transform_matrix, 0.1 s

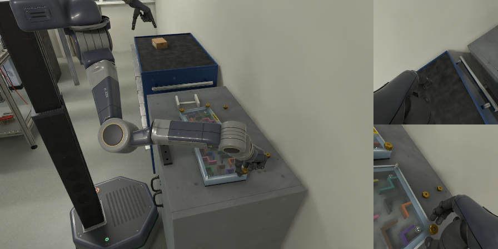R 431 -576 49, -1 0 -100, 97 23 -1, 30, tips 15 24 124, 24 69 125, 6 70 126, -10 40 66, -21 39 60. L 402 290 302, 0 0 -100, -99 12 0, 71, tips 15 12 123, 15 -104 124, 6 -44 74, -10 -41 66, -21 -39 60. Base. Camera 17 -979 643, 36 72 -60, 90 -44 0
right matrix: -0.233 0.972 -0.007 0.431 0.972 0.233 -0.002 -0.576 0.000 -0.007 -1.000 0.049; gripper: 0.030; thumb: 0.015 0.024 0.124; index: 0.024 0.069 0.125; middle: 0.006 0.070 0.126; ring: -0.010 0.040 0.066; little: -0.021 0.039 0.060
left matrix: -0.121 -0.993 -0.003 0.402 -0.993 0.121 0.000 0.290 0.000 0.003 -1.000 0.302; gripper: 0.071; thumb: 0.015 0.012 0.123; index: 0.015 -0.104 0.124; middle: 0.006 -0.044 0.074; ring: -0.010 -0.041 0.066; little: -0.021 -0.039 0.060
base: 0.000 0.000 0.000

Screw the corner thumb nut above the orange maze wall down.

right matrix: -0.570 0.821 -0.007 0.431 0.821 0.570 -0.004 -0.577 0.001 -0.008 -1.000 0.050; thumb: 0.015 0.025 0.124; little: -0.021 0.039 0.059
left matrix: -0.121 -0.993 -0.003 0.402 -0.993 0.121 0.000 0.291 0.000 0.003 -1.000 0.302; thumb: 0.015 0.013 0.123; index: 0.015 -0.106 0.124; middle: 0.006 -0.044 0.075
